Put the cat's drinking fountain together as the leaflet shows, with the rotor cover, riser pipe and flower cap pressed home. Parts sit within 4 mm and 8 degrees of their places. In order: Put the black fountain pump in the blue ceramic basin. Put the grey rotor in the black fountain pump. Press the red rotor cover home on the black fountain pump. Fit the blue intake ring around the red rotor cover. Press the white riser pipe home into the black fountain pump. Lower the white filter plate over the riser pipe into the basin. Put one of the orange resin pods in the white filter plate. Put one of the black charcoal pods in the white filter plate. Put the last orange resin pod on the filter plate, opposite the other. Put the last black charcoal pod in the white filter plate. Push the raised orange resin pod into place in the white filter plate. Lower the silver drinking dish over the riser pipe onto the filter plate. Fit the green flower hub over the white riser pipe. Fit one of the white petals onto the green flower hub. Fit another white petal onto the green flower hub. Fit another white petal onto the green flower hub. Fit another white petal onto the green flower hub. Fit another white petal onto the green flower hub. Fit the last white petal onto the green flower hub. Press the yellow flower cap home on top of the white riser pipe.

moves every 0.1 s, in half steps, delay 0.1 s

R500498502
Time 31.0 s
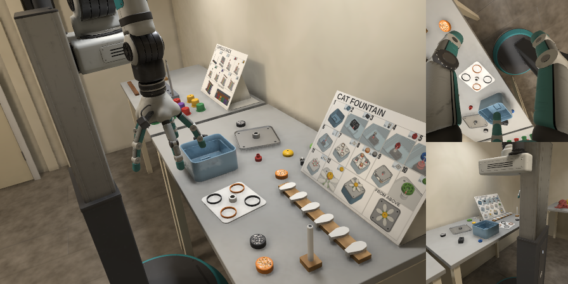C527 R458595440499600499453500588158t500410647i585472647m553573647r447573647l415472647e444435464

hold
Re495502507
Re490504515
Re487506522
R500496502e483508528
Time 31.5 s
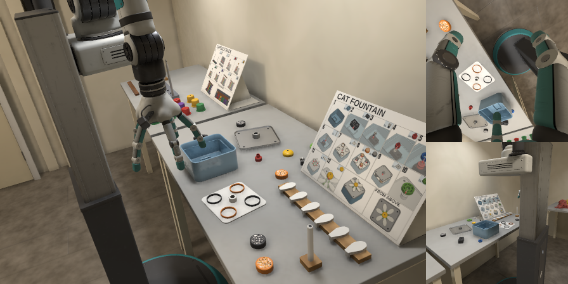C527 R458595440499600500453500588158t500410647i585472647m553573647r447573647l415472647e443435466

Re482510531
Re480514533
Re480516535
R500498500498500502500e480516535
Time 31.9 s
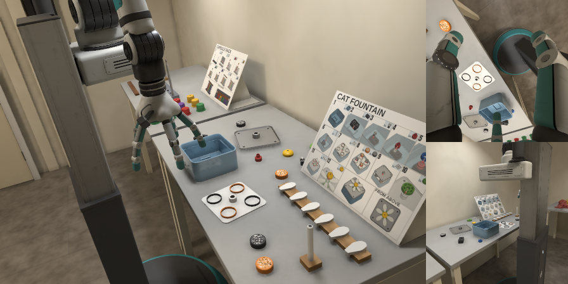C527 R458595440499600499453500588158t500410647i585472647m553573647r447573647l415472647e439438472

Re482516533
R500500502e483516526
R500502502e486514520
Re492512513
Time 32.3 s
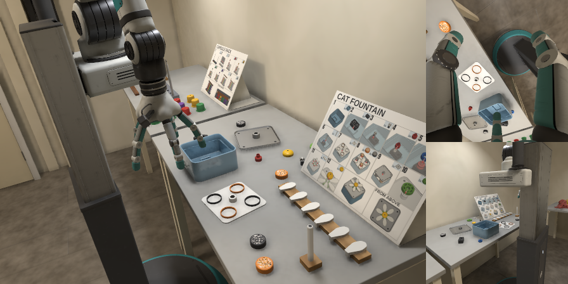C527 R458595440498600499453500588158t500410647i585472647m553573647r447573647l415472647e435441479

hold
hold
hold
hold
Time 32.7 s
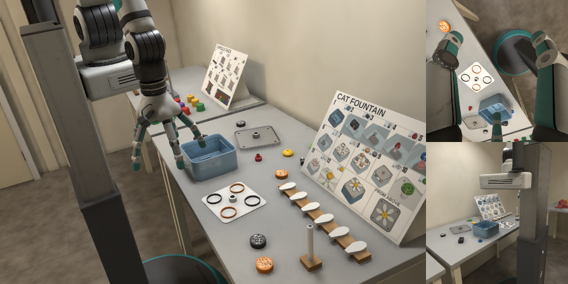C527 R458595440498600499453500588158t500410647i585472647m553573647r447573647l415472647e434442481

hold
E507497
E530487
E560474
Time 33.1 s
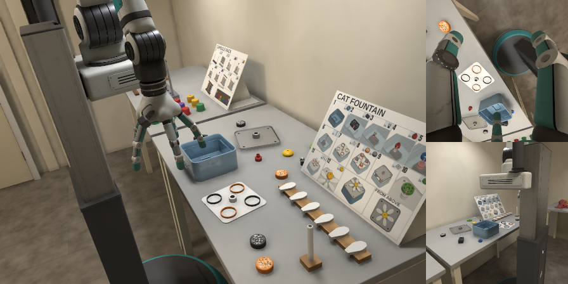C527 R458595440498600499453500588158t500410647i585472647m553573647r447573647l415472647e434443481

E583463
E587461
E568470
hold
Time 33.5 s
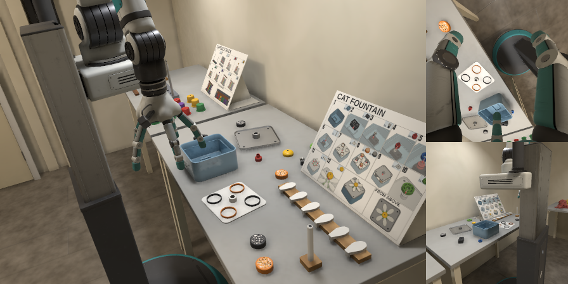C527 R458595440498600499453500588158t500410647i585472647m553573647r447573647l415472647e434443481

hold
hold
hold
hold
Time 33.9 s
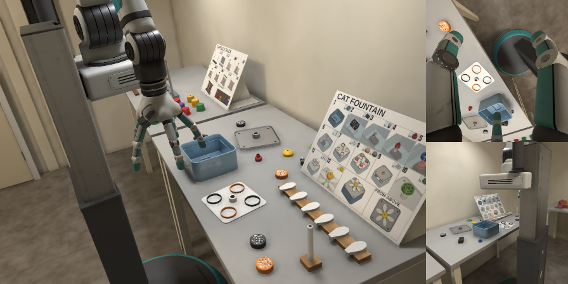C527 R458595440498600499453500588158t500410647i585472647m553573647r447573647l415472647e434443481

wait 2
R519504506503506499500
R542510512503512497500
R567514515504518495500
R584516519506522494500
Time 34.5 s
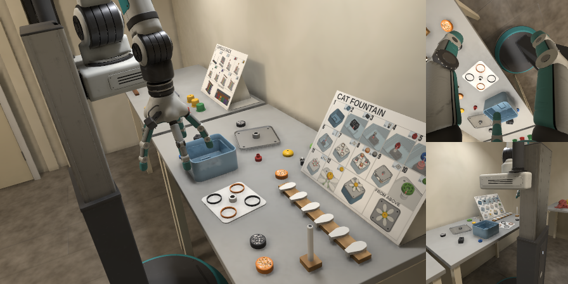C527 R464597442499600500459499591158t500410647i585472647m553573647r447573647l415472647e437444480

R592518521508522494500
R592520521509524492500
R592520521507524492500
R592520521507524492500
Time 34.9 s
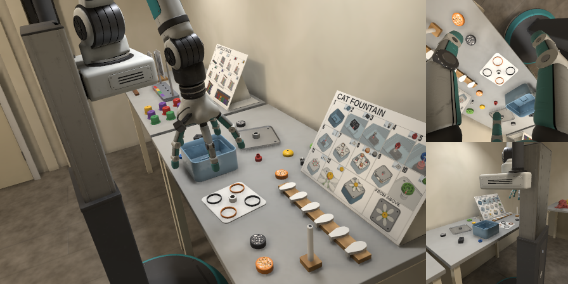C527 R487602447505600506478495597158t500410647i586472647m553573647r447573647l415472647e450449477

R592520521507524492500
R593520519509524492500
R591520519509524492500
R589520518507524492500
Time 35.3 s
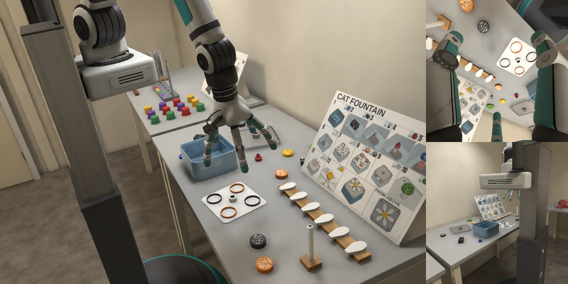C527 R507607451511599510495490599158t500410647i586472647m553573647r447573647l415472647e460456476

R588520520507524492500
R590518521507524492500
R590518521507524492500
R590520521507524492500
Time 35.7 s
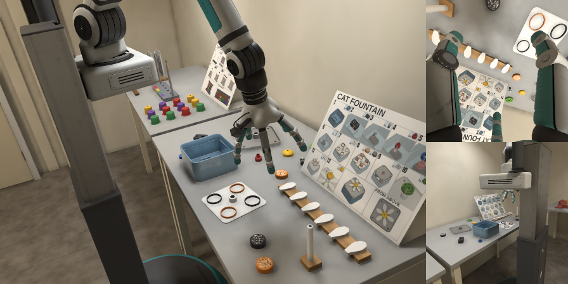C527 R525611455517598512511486598158t500410647i586472647m553573647r447573647l415472647e468462476

R590520521507524492500
R590520521507524492500
R588520520507524492500
R588520520507524492500
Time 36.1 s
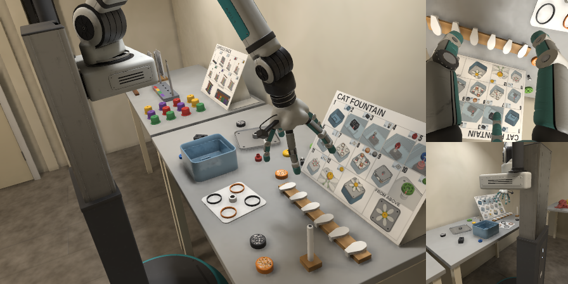C527 R548616460525596514530479593158t500410647i586472647m553573647r447573647l415472647e480473478

R588518520507526492500
R586518521507524492500
R572514517506520494500
R556510514504516495500
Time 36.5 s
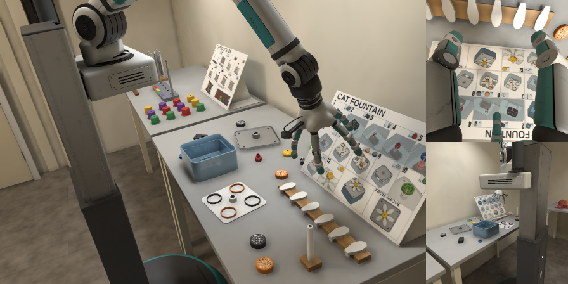C527 R565620464531594514543474586158t500410647i586472647m553573647r447573647l415472647e486480480

R543506510504512495500
R531504508503508497500
R516502503
hold
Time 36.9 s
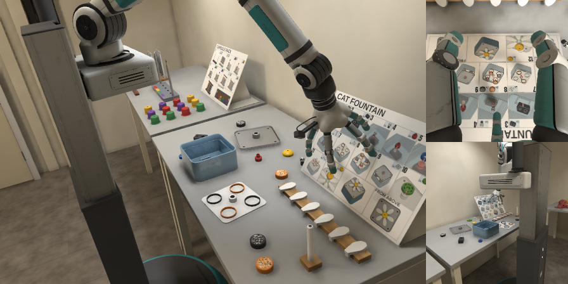C527 R574622466533593514549470582158t500410647i586472647m553573647r447573647l415472647e490487481

R497496501499500497500
R497496501
hold
hold
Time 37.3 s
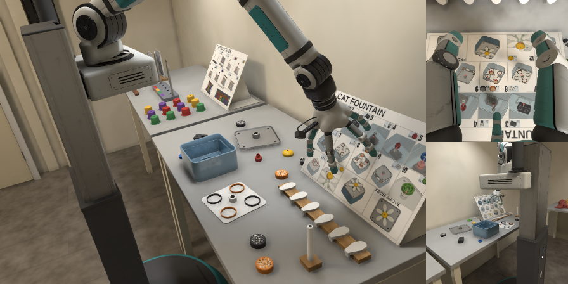C527 R574622466534593513549470582158t500410647i586472647m553573647r447573647l415472647e490487482

hold
R496496501
hold
R496496501
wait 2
R506498487
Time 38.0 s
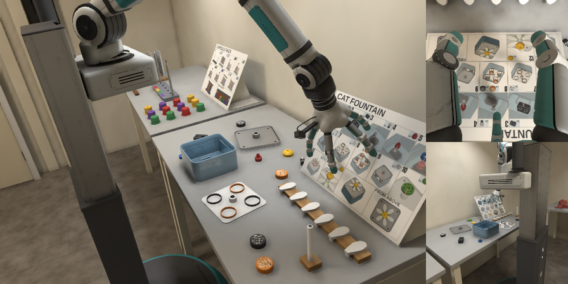C527 R574622466534593513549470582158t500410647i586472647m553573647r447573647l415472647e490486482

R518500470
R529504448
R536506434
R540506427
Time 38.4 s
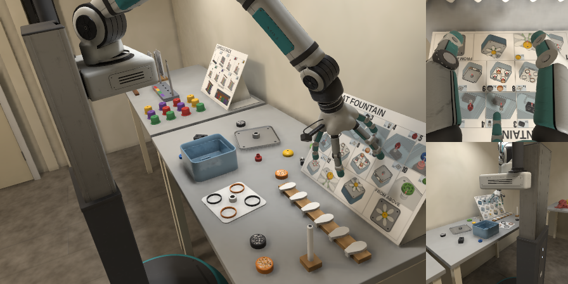C527 R579623458534593513549470582158t500410647i586472647m553573647r447573647l415472647e492494477

R539504431
R533502443
R525500455
R519500466
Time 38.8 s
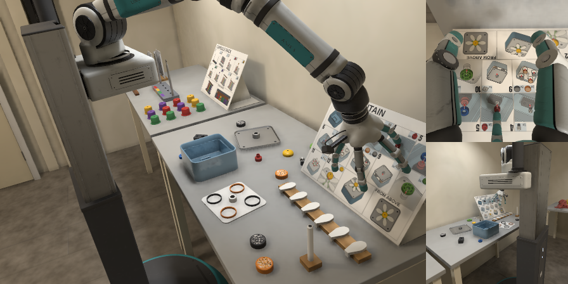C527 R587624445534593513549470582158t500410647i586472647m553573647r447573647l415472647e493504472

R514500475
R507500485
hold
hold
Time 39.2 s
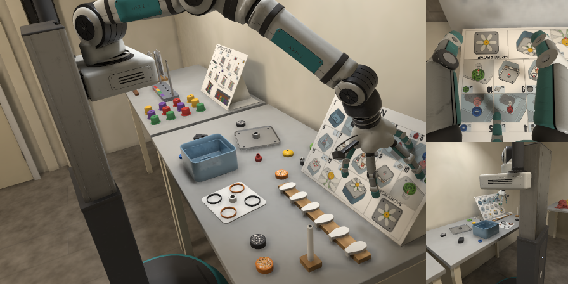C527 R591625439534593513549470582158t500410647i586472647m553573647r448573647l415472647e493510470

Rr499500500
R496498505
R489498520
R481498540
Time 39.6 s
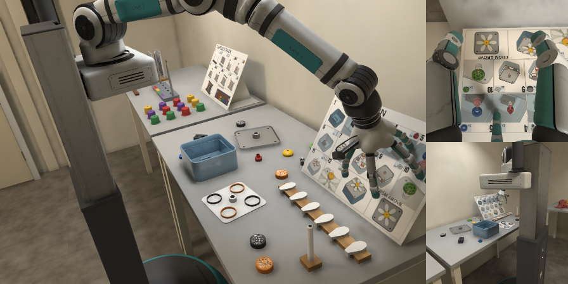C527 R590625440535593513549470582158t500410647i586472647m553573647r447572647l415472647e493509471

R473500563
R465502581
R463502589
R461502588
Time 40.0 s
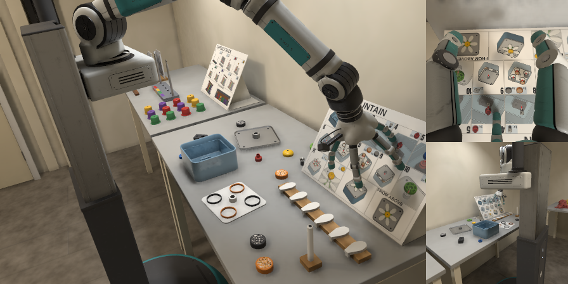C527 R584626456535593513549470582158t500410647i586472647m553573647r447572647l415472647e493497477

R462504586r500501499
R461504588
R461502588
R461502588
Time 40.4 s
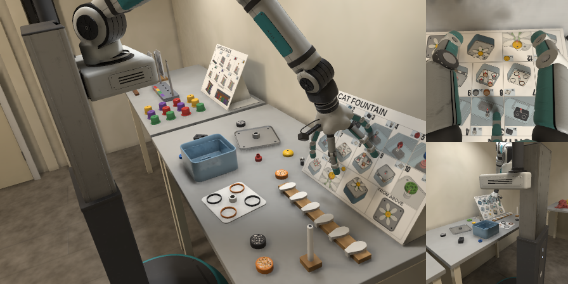C527 R576627473535593513549470582158t500410647i586472647m553573647r447572646l415472647e493490484

R462502586r500502500
R465502583
R468504572
R473502557r501501500
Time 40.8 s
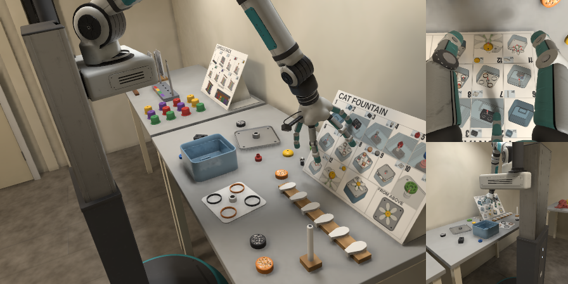C527 R569627491535593513549470582158t500410647i586472647m553573647r447573646l415472647e493484493

R480502544
R485500533r501500500
R490498518r500499500
hold
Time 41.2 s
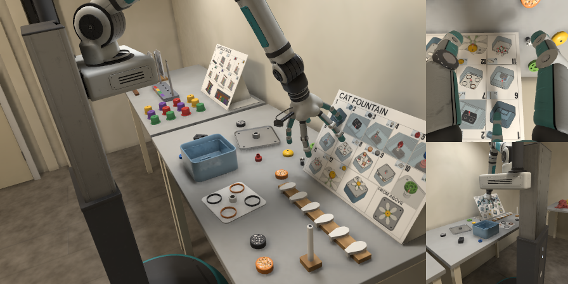C527 R565628500535593513549470582158t500410647i586472647m553573647r448573647l415472647e492482500

hold
hold
hold
R478490495t500502500i498501500m499499500r501498500l502501500
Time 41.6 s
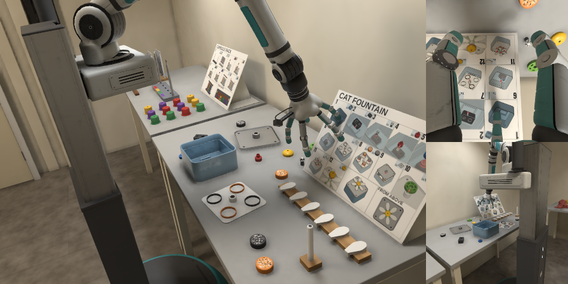C527 R565628500534593513549470582158t500410647i586472647m553573647r447573647l415472647e492482499

R456480492t500505500i495502500m497496500r503495500l505502500
R433470493499500502500t500508500i492503500m495493500r505493500l508503500
R416466500499498504500t500510500i491503500m494492500r506492500l509503500
R410466519498498506500t500510500i491503500m494492500r506492500l509503500
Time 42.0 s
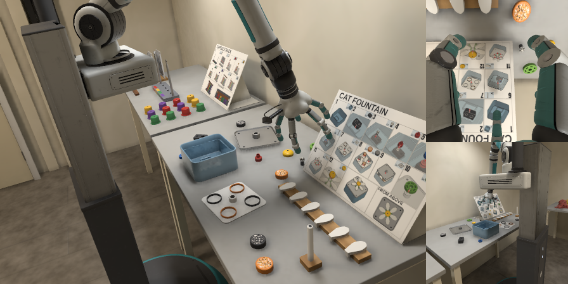C527 R553622499533593513549471582146t500419647i577475647m548565647r453565647l423475647e486472499

R412470537497496510500t500507500i490503500m494492500r506492500l510503500
R424478553494494513500t500506500i490503500m494492500r506492500l510503500
R431484564493494515500t500505500i490503500m494491500r506491500l510503500
R439488564494494513500t500506500i490503500m494491500r507491500l510503500
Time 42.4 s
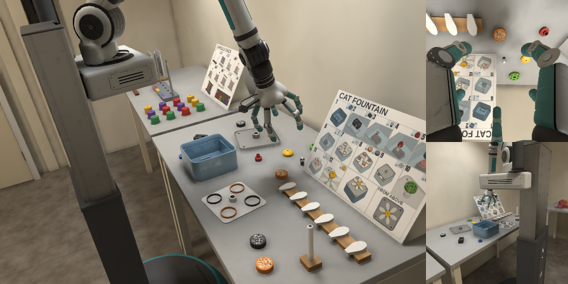C527 R536617510525596510548479585123t500428647i565479647m540555647r460555647l435479647e480463506

R446488558494494511500t500507500i490503500m494491500r507491500l510503500
R447488554496494513500t500508500i489503500m493491500r507491500l511503500
R446488556496496513500t500508500i496501500m497497500r503496500l504501500
R449488559496496513500t500509500i496502500m497497500r503496500l504502500
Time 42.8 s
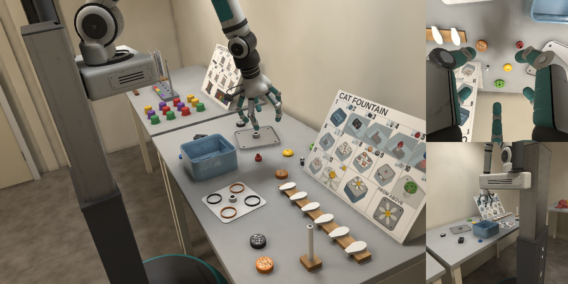C527 R524615523516598507546486588100t500437647i554482647m533546647r467545647l446482647e475459515

R444486564493494515500t500509500i497501500m498497500r501498500l503501500
R439484571493494515500t500501499i493503499m496494499r504494499l507503499
R436484574496494513500t500500499i499500500m500499500r500499500l501500500
R436486574496494511500t500503500i499500500m500500499l501500500
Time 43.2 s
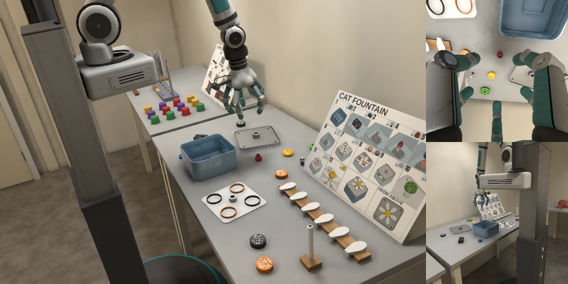C527 R513612536507600503544494590091t500443647i550484647m531542647r470542646l450484647e471456523

R436490576497496510500t500509499i490503498m494492498r506492498l510503498
R439494579498496508500t500501500i501500500m500501500r500501500l499500500
R441498580t500501500i502500500m501501500r499502500l498500500
R441500580501498503500t500498501i505498501m503504501l495498501
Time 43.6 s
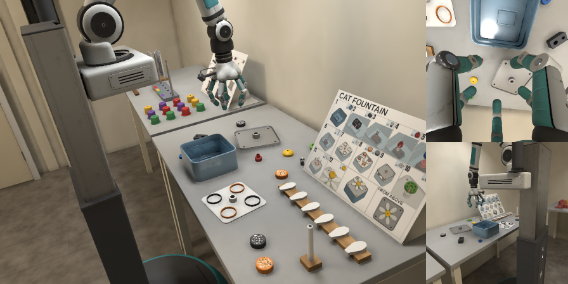C527 R499610553501600500541500591084t500448646i547485646m529540646r471539646l453485646e464454534

R441502580501498503500
R443502580
R443502580502498501500i501500500l499500500
R443502578
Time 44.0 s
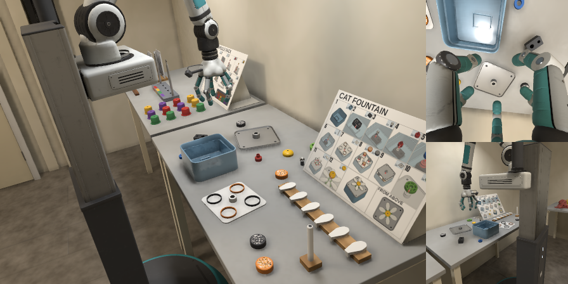C527 R486611571500600499540500592089t500447647i550484647m531543647r469542646l450484647e458454545

R443500578502498501500
R445500579
R445502579502498501500
R445502579
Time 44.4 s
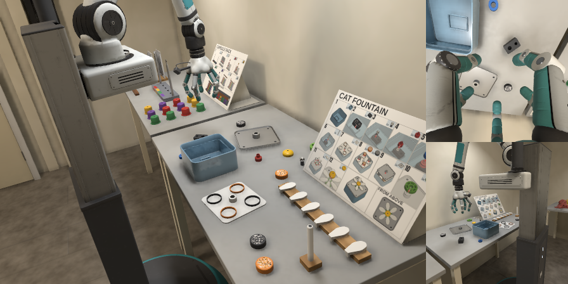C527 R474612589501600499538500592089t500447647i550484647m531543647r469542646l450484647e450455555

R444502581501498503500
R444502581
R451500568502498501500
R459500554
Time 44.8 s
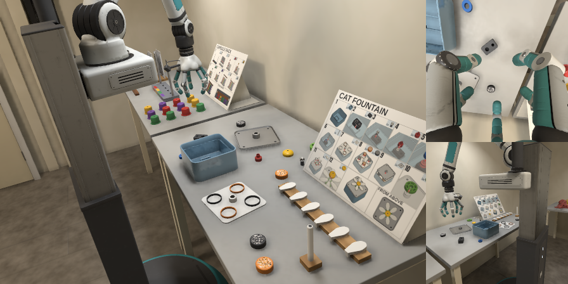C527 R461612608500600499537501593089t500447647i550484647m531543647r469542646l450484647e441459566

R470500541
R477498532
R484498518502498501500
hold
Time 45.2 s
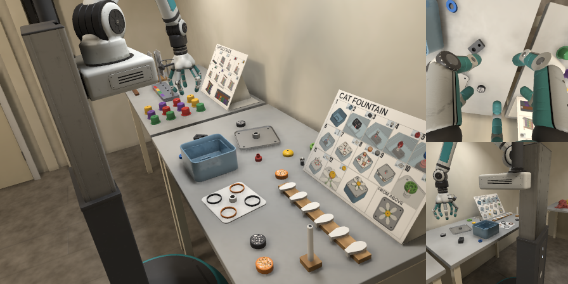C527 R456613616500600500536500593089t500447647i550484647m531543647r469542646l450484647e438461569

R499498497
hold
hold
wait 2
R500498494
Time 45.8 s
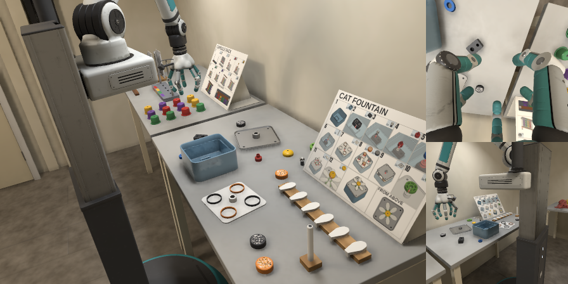C527 R456613616500600500536500593089t500447647i550484647m531543647r469542646l450484647e438461569

hold
hold
hold
B500498500
B500488500
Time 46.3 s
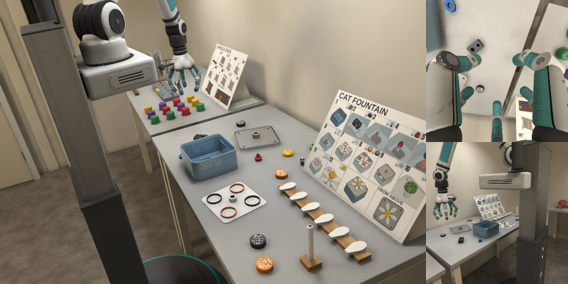C527 R456613616500600500536500593089t500447647i550484647m531543647r469542646l450484647e438461569

B500472500
B500459500
B500455500
R501498496 B500459500
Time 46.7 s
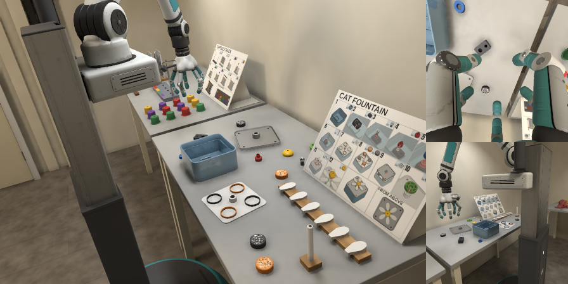C527 R462613604500600500536500593089t500447647i550484647m531543647r469542646l450484647e445461554

B500472500
B500489500
hold
hold
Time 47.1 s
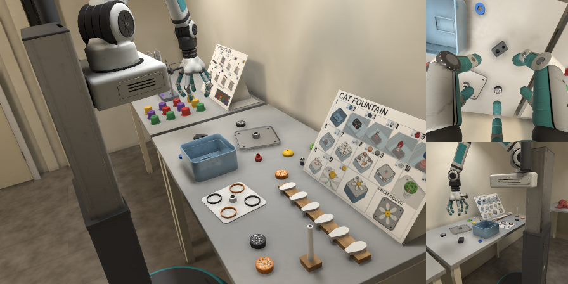C527 R467612595500600501536499593089t500447647i550484647m531543647r469542646l450484647e448461549

hold
hold
hold
hold
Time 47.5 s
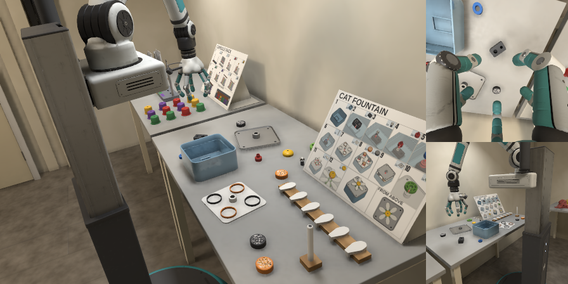C527 R466613596500600500536500593089t500447647i550484647m531543647r469542646l450484647e448461549

hold
hold
R499502497
R499516496e500518500
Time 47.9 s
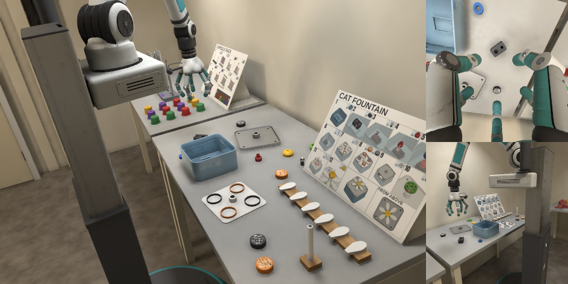C527 R466613596500600500536500593089t500447647i550484647m531543647r469542646l450484647e448461549

R499532496e500536500
R499544496e499546502
R501550498e502550507
R499548497e502548507
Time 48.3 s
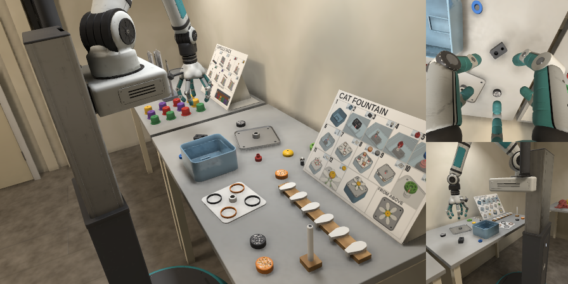C527 R466621596500600500536500593089t500447647i550484647m531543647r469542646l450484647e449471550

R499540497e499542502
R499536497e498540499
R499536497e498540499
R499528497e497536495
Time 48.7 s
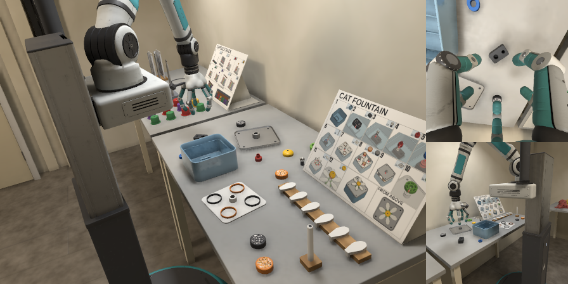C527 R466630596500600500536500593089t500447647i550484647m531543647r469542646l450484647e449477550

R499514497e496522492
hold
hold
R501500498
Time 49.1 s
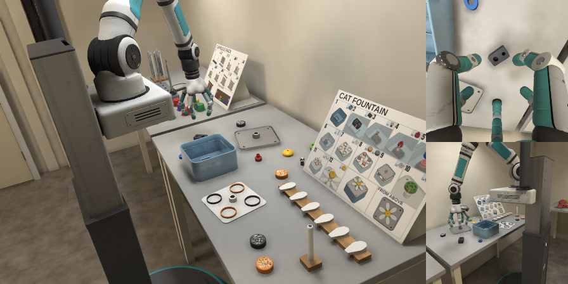C527 R466634596500600500536500593089t500447647i550484647m531543647r469542646l450484647e448482549

hold
hold
R497510497
R495524496
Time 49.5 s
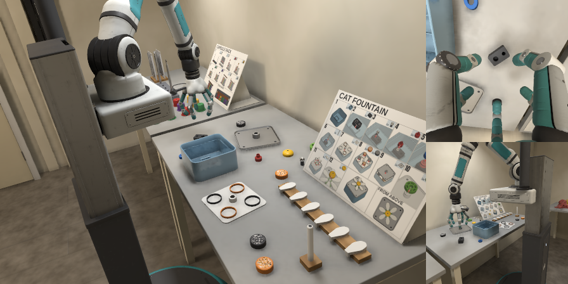C527 R467634596500600500536500593089t500447647i550484647m531543647r469542646l450484647e448482549

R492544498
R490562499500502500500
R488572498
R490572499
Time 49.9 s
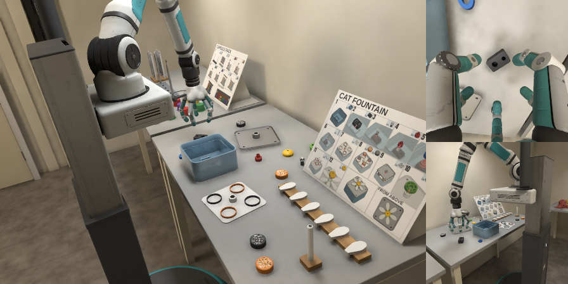C527 R465643596500600500536500593089t500447647i550484647m531543647r469542646l450484647e450489555

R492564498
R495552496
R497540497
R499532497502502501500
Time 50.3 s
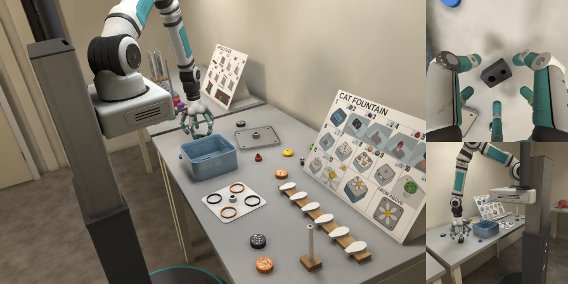C527 R463659596500600500537500593089t500447647i550484647m531543647r469542646l450484647e452501563

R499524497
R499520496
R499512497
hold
